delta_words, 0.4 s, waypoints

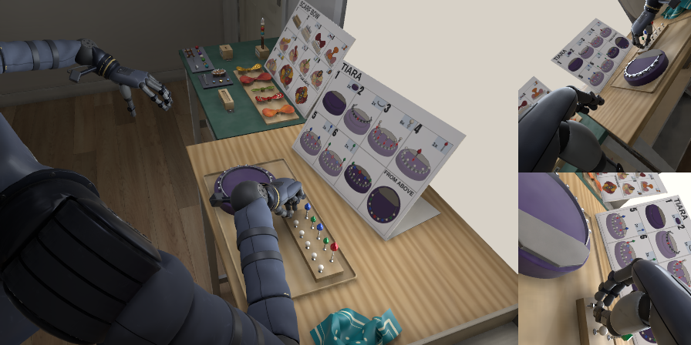R 79 694 651, 41 91 8, 27 -21 94, 6, tips 15 38 123, 23 59 125, 6 59 125, -10 41 61, -22 40 55. L -313 593 951, 34 94 -8, -91 35 22, 96, tips 15 12 123, 21 -106 124, 4 -106 125, -13 -107 122, -28 -104 102. Base. Camera 738, 0 66 75, 100 -1 0

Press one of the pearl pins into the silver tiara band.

R right 5 up 3 away 1 tipaway 3 cw 1 tipright 9 close 1t500500500i500500500m500500500r500500500l500500500 L right 0t500500500 B500500500
